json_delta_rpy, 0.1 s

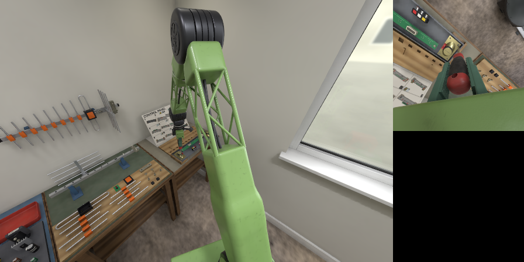R 740 81 162, 0 0 -100, -100 5 0, 32. Base. Camera 25 170 760, 79 -23 -56, -28 -96 0

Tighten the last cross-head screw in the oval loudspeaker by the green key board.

{"arm": {"position": {"x": 0.0, "y": 0.0, "z": -0.6}, "rotation": {"roll": 0.0, "pitch": 0.0, "yaw": 8.8}, "grip": 0.00}}
